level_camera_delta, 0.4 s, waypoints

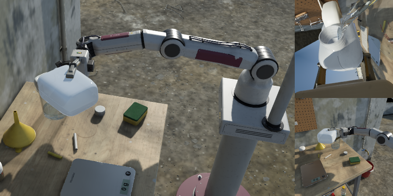R -183 817 1012, -6 -6 -100, 6 100 -6, 90. Camera 1033, 6 64 77, 100 -9 0

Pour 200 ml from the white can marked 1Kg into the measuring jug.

R502506499507500508488
